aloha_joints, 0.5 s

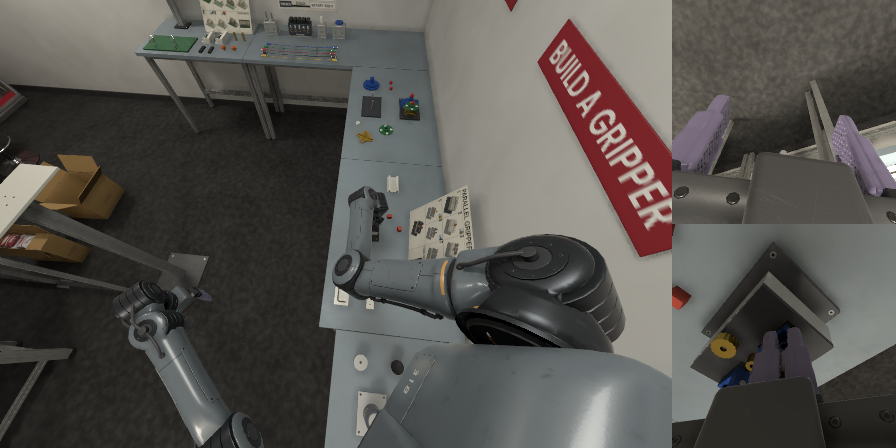R joints 37 -16 77 79 60 -46 53, 370 -486 971, 7 -10 -99, 6 99 -10, 9. L joints 28 -4 -7 71 0 -99 7, 587 174 1116, 0 0 -100, 0 -100 0, 94. Torso joints 738. Base. Camera 200 -49 1851, 29 -35 -89, -77 -64 0
[0.497, -0.063, -0.118, 1.231, 0.005, -1.731, 0.129, 1.00, 0.647, -0.272, 1.349, 1.372, 1.044, -0.807, 0.919, 0.09, 0.738, 0.000, 0.000, 0.000]

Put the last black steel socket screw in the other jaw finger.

[0.497, -0.063, -0.117, 1.230, 0.005, -1.731, 0.129, 1.00, 0.734, -0.274, 1.478, 1.379, 1.023, -0.727, 1.244, 0.25, 0.738, 0.000, 0.000, 0.000]
